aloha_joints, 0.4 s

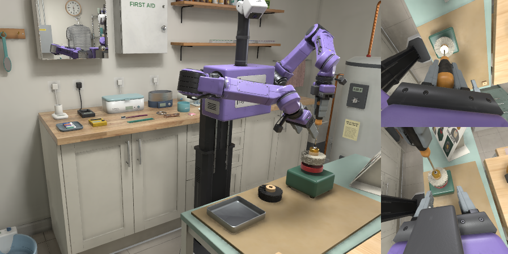R joints 108 51 71 108 -34 -55 -34, 485 -53 308, 2 71 -71, 100 -2 0, 60. L joints 147 17 45 102 -14 -82 -46, 454 72 360, 0 1 -100, 86 -52 0, 30. Torso joints 806. Base. Camera 1137 -1088 657, -77 56 -29, 58 81 2
[2.567, 0.292, 0.794, 1.772, -0.236, -1.425, -0.807, 0.32, 1.892, 0.891, 1.236, 1.892, -0.586, -0.961, -0.595, 0.64, 0.806, 0.000, 0.000, 0.000]

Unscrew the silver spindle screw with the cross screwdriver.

[2.616, 0.260, 0.745, 1.782, -0.188, -1.390, -0.653, 0.23, 1.894, 0.890, 1.236, 1.893, -0.587, -0.960, -0.593, 0.64, 0.806, 0.000, 0.000, 0.000]
